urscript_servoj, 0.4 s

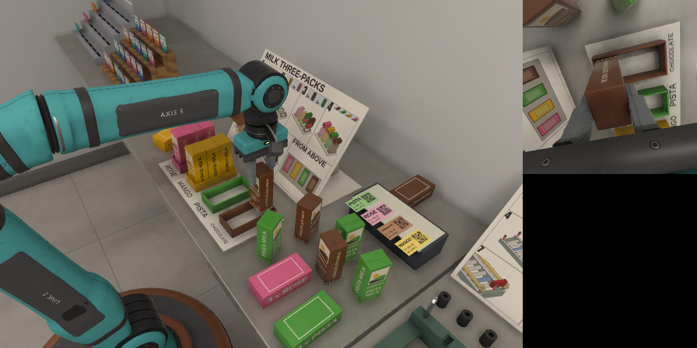R joints 0 -21 118 0 84 -91, 437 0 136, 0 0 -100, -100 -2 0, 38. Base. Camera 80 -555 694, 42 64 -64, 84 -54 0
servoj([-0.0001, -0.3736, 2.0541, 0.0013, 1.4600, -1.5875])
rq_move(167)
set_base([0.000, 0.000, 0.0000])

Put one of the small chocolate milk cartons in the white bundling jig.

servoj([-0.0007, -0.3738, 2.0752, 0.0011, 1.4386, -1.5865])
rq_move(175)
set_base([0.000, 0.000, 0.0001])
